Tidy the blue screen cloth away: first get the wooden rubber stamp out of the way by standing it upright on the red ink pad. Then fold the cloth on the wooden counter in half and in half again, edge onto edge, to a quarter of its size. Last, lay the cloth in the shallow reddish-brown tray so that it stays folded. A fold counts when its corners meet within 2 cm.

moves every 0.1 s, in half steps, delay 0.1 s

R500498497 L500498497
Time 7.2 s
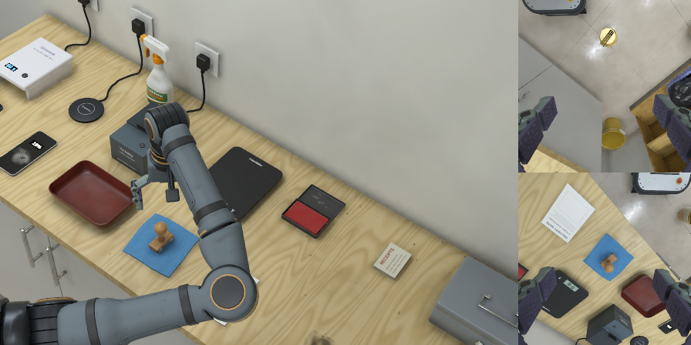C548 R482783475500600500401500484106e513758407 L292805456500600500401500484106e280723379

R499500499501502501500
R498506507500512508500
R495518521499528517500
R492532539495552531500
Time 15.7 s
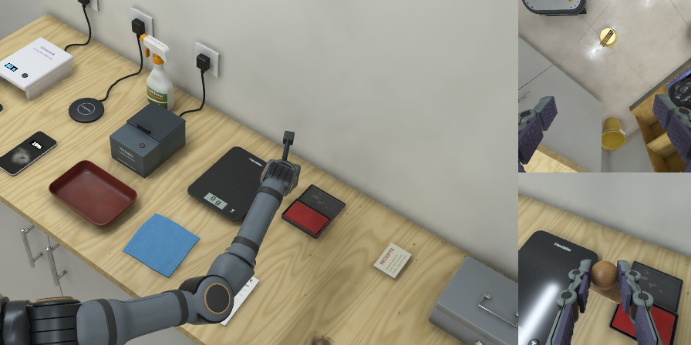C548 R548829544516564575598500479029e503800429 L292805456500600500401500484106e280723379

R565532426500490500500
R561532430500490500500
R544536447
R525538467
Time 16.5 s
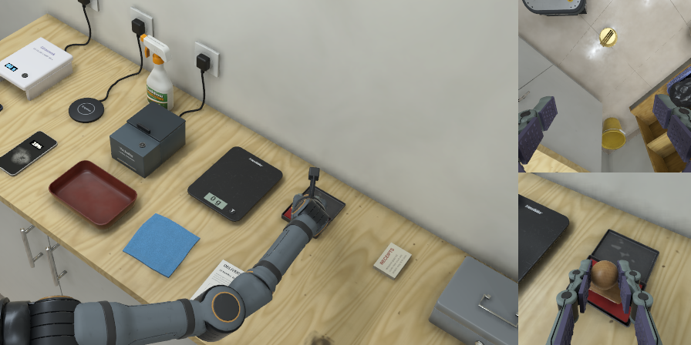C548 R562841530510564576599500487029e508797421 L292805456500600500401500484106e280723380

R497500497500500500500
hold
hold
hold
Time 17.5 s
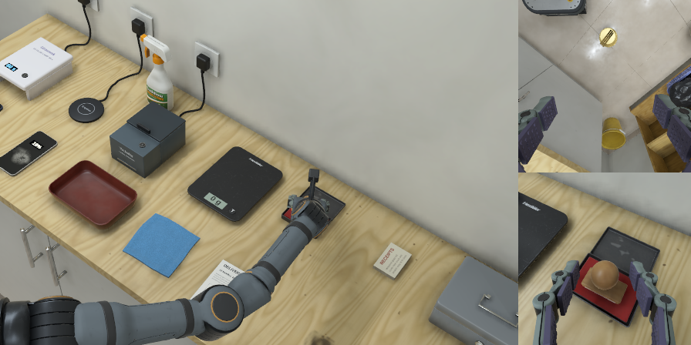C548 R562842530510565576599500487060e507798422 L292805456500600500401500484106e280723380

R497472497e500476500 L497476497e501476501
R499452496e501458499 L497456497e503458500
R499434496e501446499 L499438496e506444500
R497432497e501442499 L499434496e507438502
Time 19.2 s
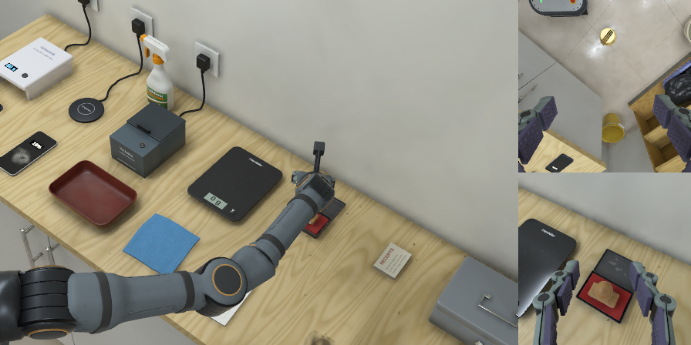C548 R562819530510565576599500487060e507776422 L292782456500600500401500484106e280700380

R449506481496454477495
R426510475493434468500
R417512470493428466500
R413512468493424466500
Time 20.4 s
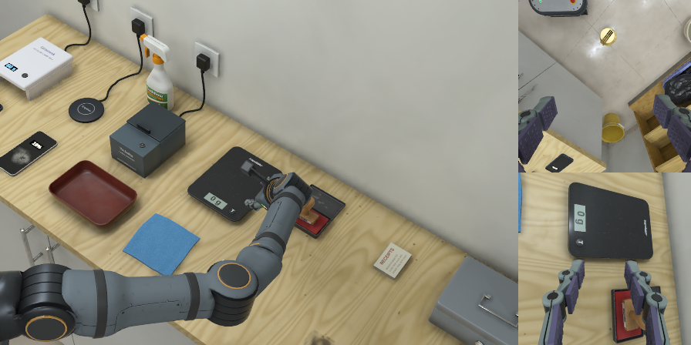C548 R528826520473577558554462575049e513766413 L292782456500600500401500484106e280700380

R393514461492424464500
R392514460492424464500
R389512460493424466496
R386512459492424467500
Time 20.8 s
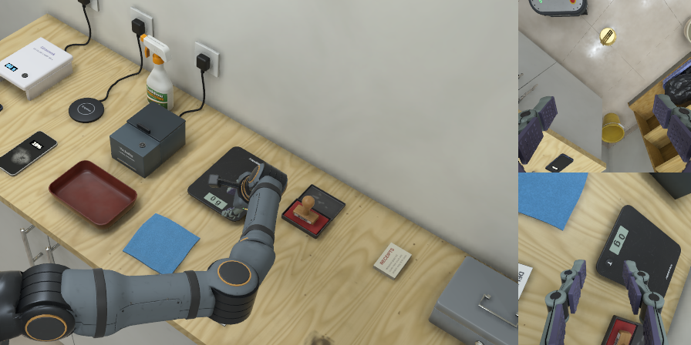C548 R511829515469585542510459591045e513764413 L292782456500600500401500484106e280700380

R385512461492426467497
R382514461492426464500
R380514462492426464500
R380514462492426464500
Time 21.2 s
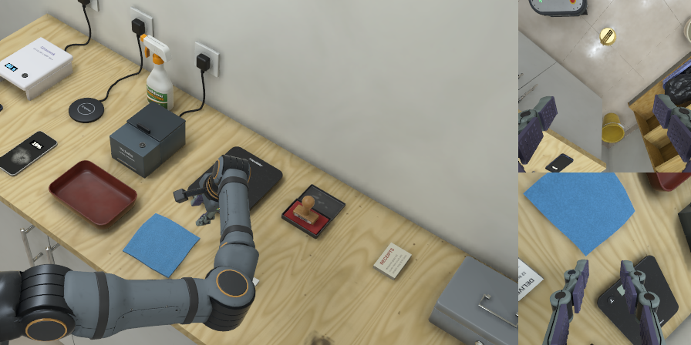C548 R493831509472593525465466587038e511773414 L292782456500600500401500484106e280700380

R379512463492426464496
R377512465492426464500
R383510465492430467500
R412506474494448476500
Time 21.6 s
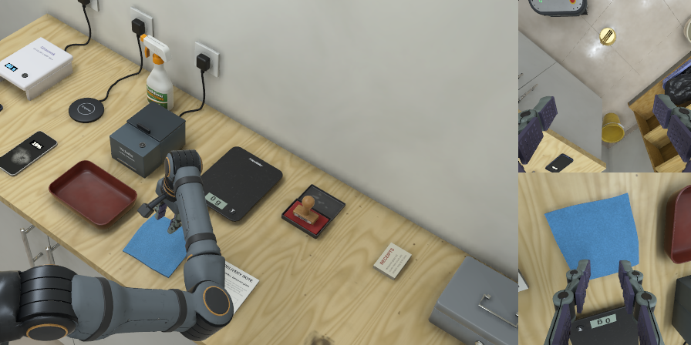C548 R474834504484598512428480566034e500792419 L292782456500600500401500484106e280700380

hold
hold
hold
hold
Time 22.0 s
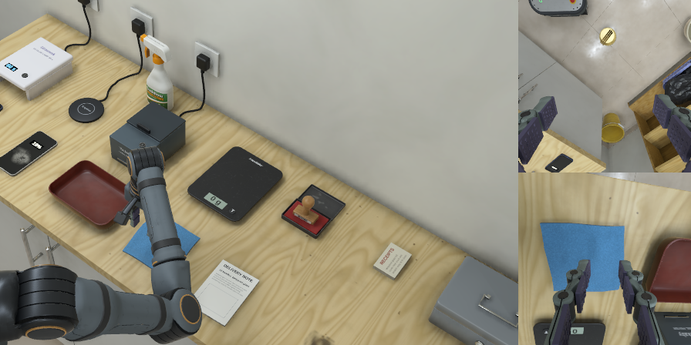C548 R463835501492599507413490548034e488804422 L291783456500600500401500484106e280700379

hold
hold
hold
R499500499
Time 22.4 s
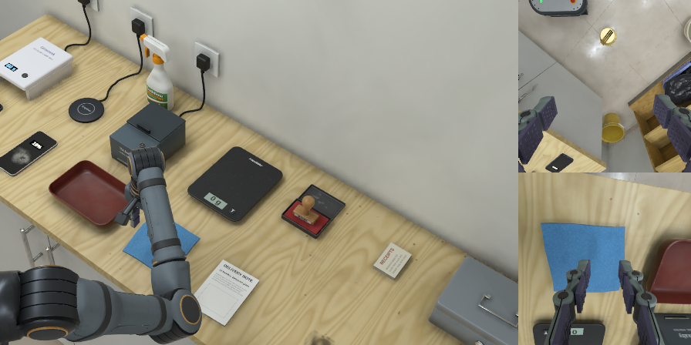C548 R463835501492599506413490548034e487804423 L292782456500600500401500484106e280700379

hold
hold
hold
hold
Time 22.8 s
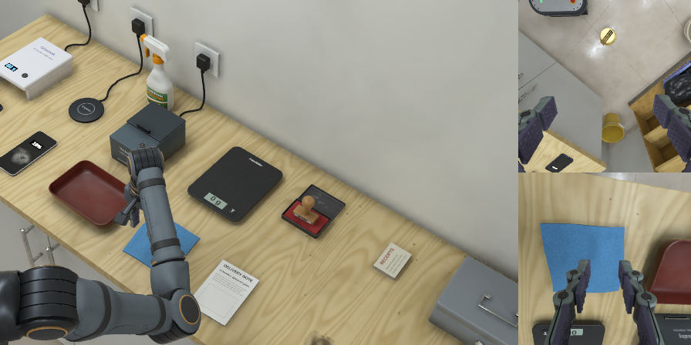C548 R463835501492599506413490548034e487804423 L292782456500600500401500484106e280700379

L499494496
R500500497e493494498 L499488496e500488503
Re490486495 L500478497e500478503
Re488480492 L500468497e501466504
Re486474491 L502462496e501458504
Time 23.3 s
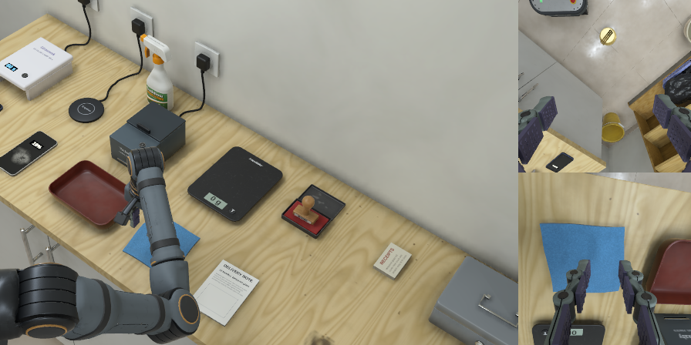C548 R463835501492599506413490548034e487804422 L292780456500600500401500484106e280699379

Re485470489 L500454497e501452504
Re482466489 L500448497e501446504
Re482466489 L500446497e501444504
Re482464489 L500446497e503444503
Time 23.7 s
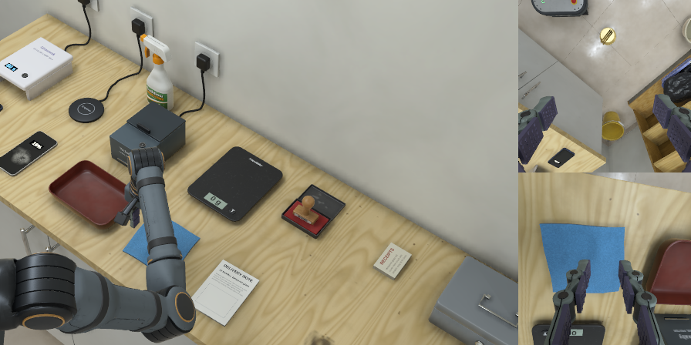C548 R463836501492599506413490548034e485799421 L292773456500600500401500484106e280692379

Re482466492 L500448497e503446503
Re482468492 L500452497e503450503
Re485470495 L500458497e501456504
R500496497e488476495 L500464497e501464504
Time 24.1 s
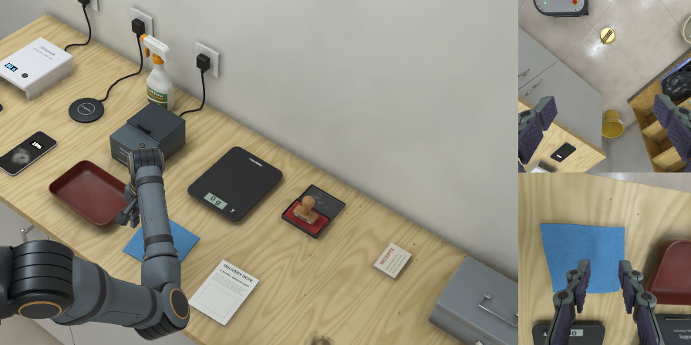C548 R463836501492599506413490548034e482794419 L292765456500600500401500484106e280684379

Re490482498 L500474497e503474503
hold
hold
hold
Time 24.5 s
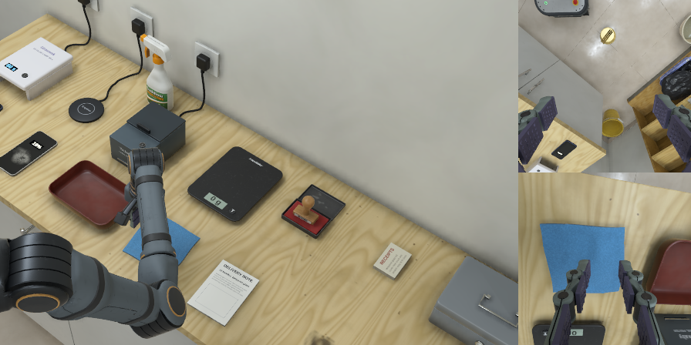C548 R463835501492599506413490548034e481790418 L292762456500600500401500484106e280679379

hold
R550512490497500497500
R599528482495500494500
R627544478492502491500
R623552479492502491500 L503496495
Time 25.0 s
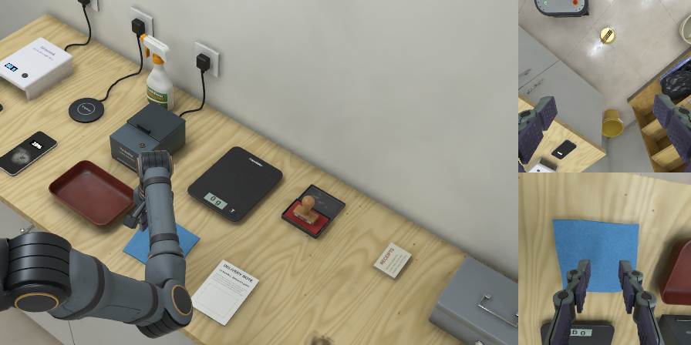C548 R471838500494600504413493548034e484788417 L291762456500600500401500484106e280679380

R592556483494502490500
R562558485494502490500
R532558490
R512558495
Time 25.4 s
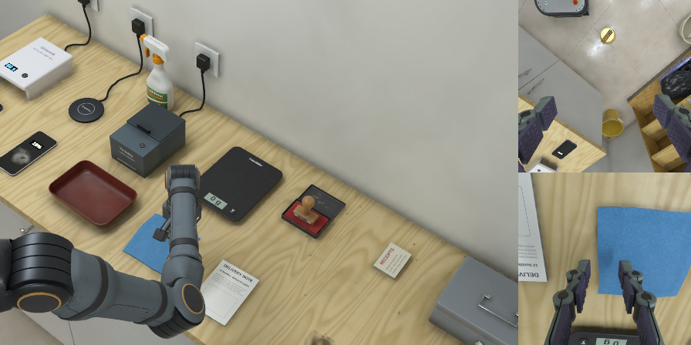C548 R486848497498600500413499550034e489785416 L292761456500600500401500484106e280679379

R503550497
R500538497
hold
R500508497
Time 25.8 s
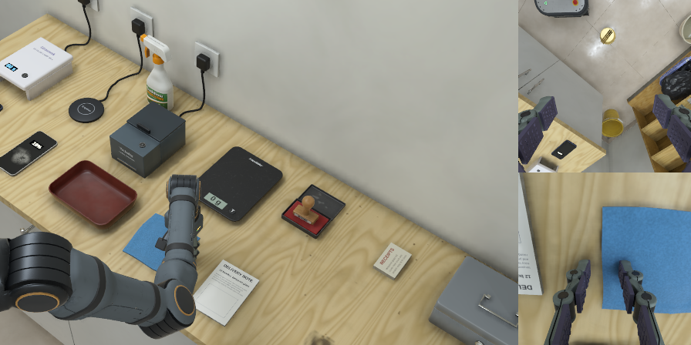C548 R487855497500600500413500550034e485788416 L292761456500600500401500484106e280679379

hold
R500506497500500500493
R499506499
R499504499500500500485
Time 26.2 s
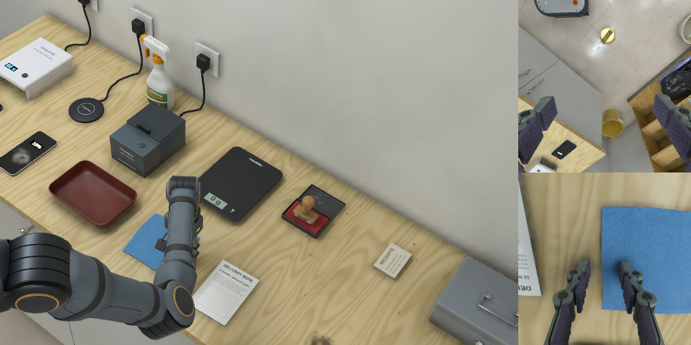C548 R487855497500600500413499550034e485788416 L292761456500600500401500484106e280679379

R499504499 L501498499
R499506499499500499487
hold
R499504499499500499492
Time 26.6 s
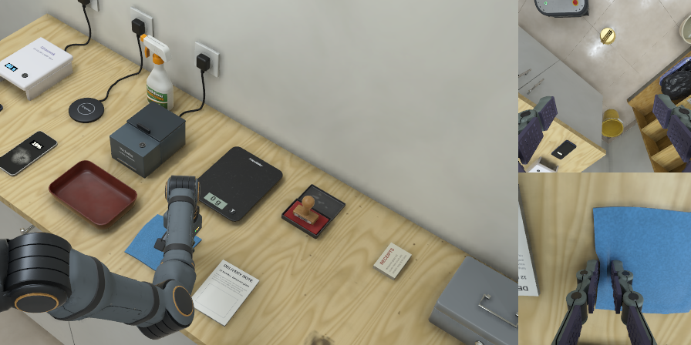C548 R486856498499600501413499550014e485788416 L291761456500600500401500484106e280679379

R499504499499500499493
hold
hold
hold
R500502497
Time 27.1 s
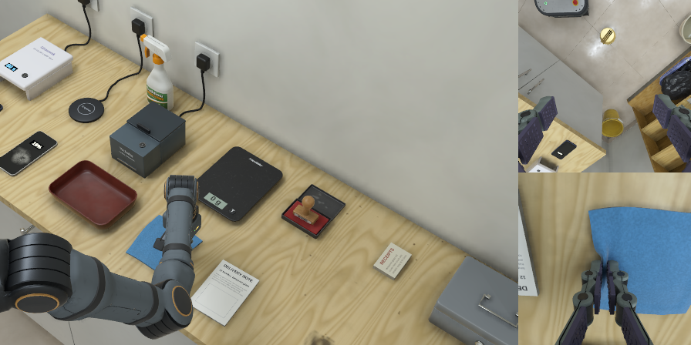C548 R486856498500600500413500550005e484788417 L292761456500600500401500485106e280679380

R500498497
R500480497499500499500
R499460499498500494500
R490444504494500487500
R481440509490500480500
R468448515485500474500
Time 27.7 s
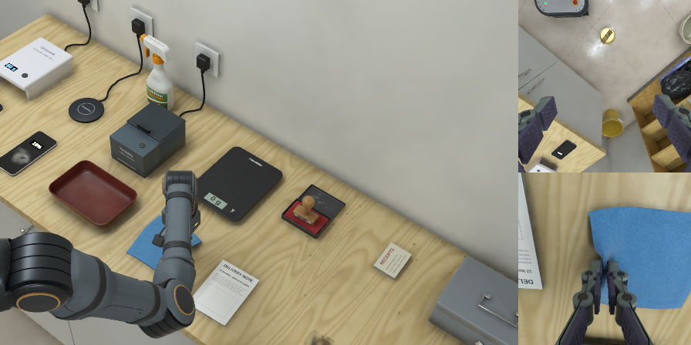C548 R486851498503600499413503549005e484788417 L292761456500600500401500484106e280679379

R456458520482500471500
R448470525481500466500
R446478527481500466500
R458486519486500475500
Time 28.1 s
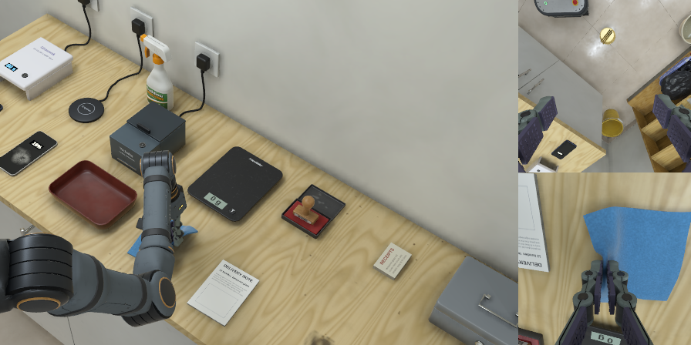C548 R480844501517598490415520548005e473791425 L292761456500600500401500484106e280679379

R474490510
R490494501496500493500
hold
hold
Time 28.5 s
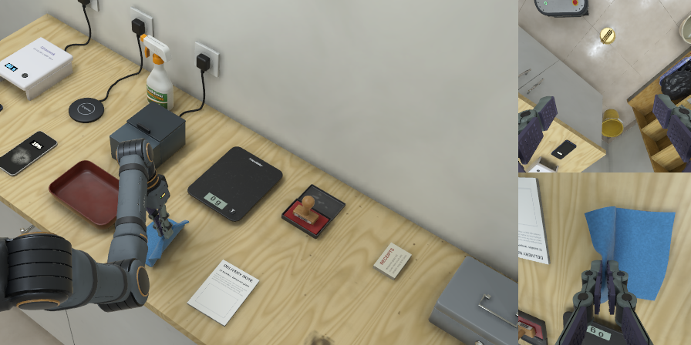C548 R475843504528595484418532547005e463793431 L291761456500600500401500484106e280679379

hold
hold
hold
hold
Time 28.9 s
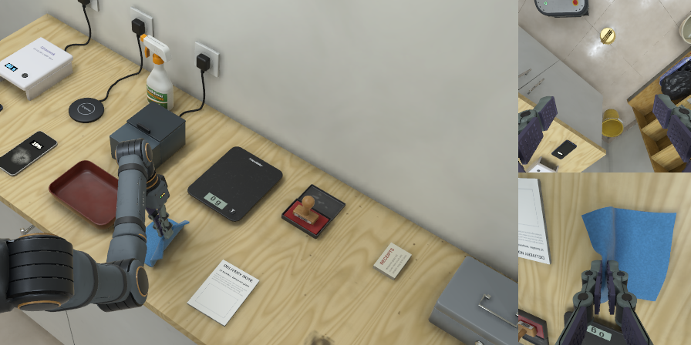C548 R475843504528595484418533547005e462793432 L292761456500600500401500484106e280679379

R485504508496500490500
R466510516491498481500
R452518524487498474500
R445522528485498471500
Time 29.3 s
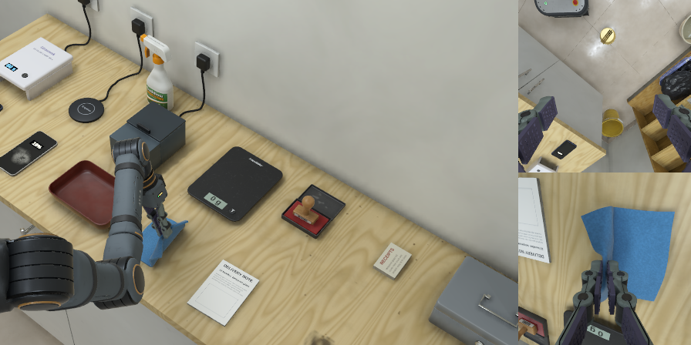C548 R474843505532593482419536546005e459793434 L292761456500600500401500484106e280679379

R448528525485498474500
R453530523489498478500
R465532515
R477530510499498493500
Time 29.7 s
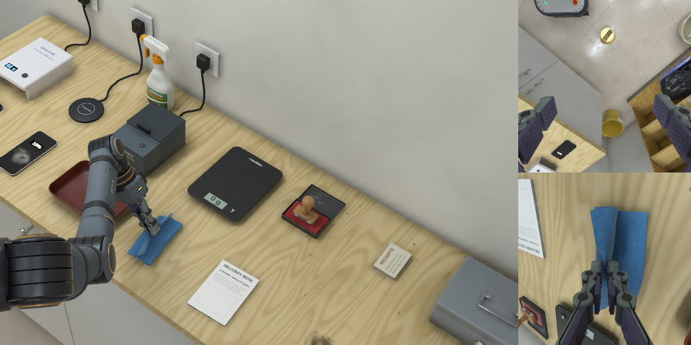C548 R465848509545586474425552542005e445788443 L291761457500600500401500484106e280679379

R489520502500498497500
R494510500500498500505
R500500497
R501496499500500500513
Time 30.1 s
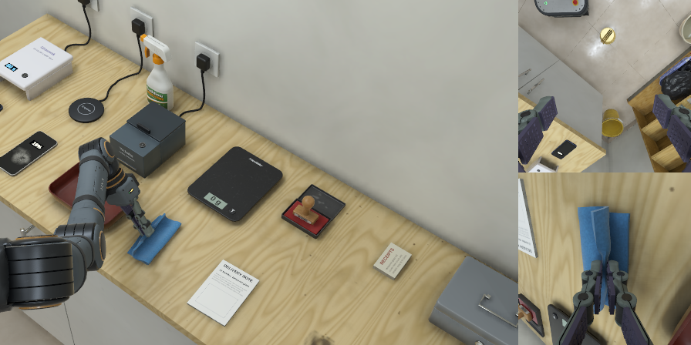C548 R462852511548584474427554541005e441785447 L292761456500600500401500484106e280679379

R503494497
R501492499500500500506
R490486504
R477478510501500501507
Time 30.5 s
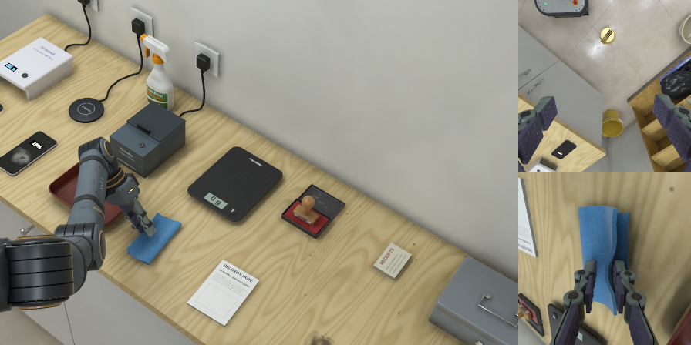C548 R462852511548584474427555541022e441785447 L292761456500600500401500484106e280679379

R475464511505502509500
R483452507510506515505
R499448501518522524500
R511452498527542527500
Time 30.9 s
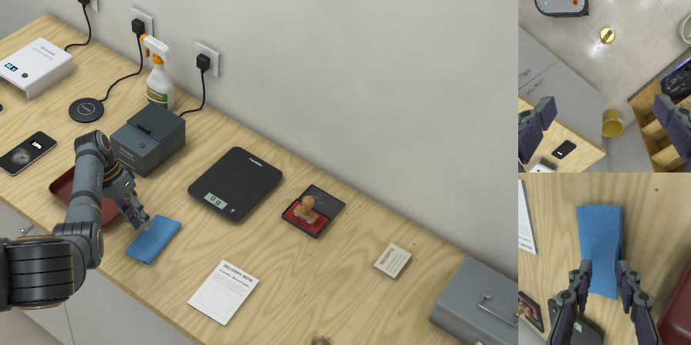C548 R459847513545586475425551542032e441785447 L292761456500600500401500484106e280679379

R520464501528566523500
R521474503527584516500
R519480507523594511500
R516482509524598508504
